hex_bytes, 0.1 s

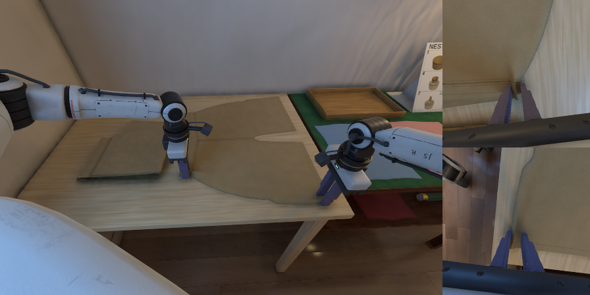R 313 531 319, 0 100 0, -5 0 100, 22. L -121 530 418, 0 100 1, 5 1 -100, 20. Base. Head 29 45. Camera 1325, 0 70 71, 100 0 0

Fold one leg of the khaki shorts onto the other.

80081E7D97E4800802D4780F7F27D881D8047FDD82800800800800800
